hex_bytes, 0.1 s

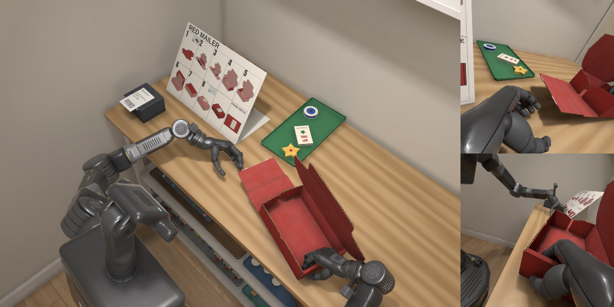R 222 1221 524, -45 89 0, -54 -27 80, 4, tips 15 38 123, 19 57 125, 5 57 125, -12 56 121, -27 75 109. L -6 1198 895, 40 53 -75, -88 0 -47, 52, tips 15 -14 124, 21 -80 125, 4 -80 125, -13 -81 122, -27 -83 109. Base. Camera 2045, -1 78 63, 100 1 0

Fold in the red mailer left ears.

800800800800800800FFF8008008008008008008008008008008008008008008008277FA83D8008008006D47FD8268028017D68067FF7DE8077FF7EC8008017E8800800800800
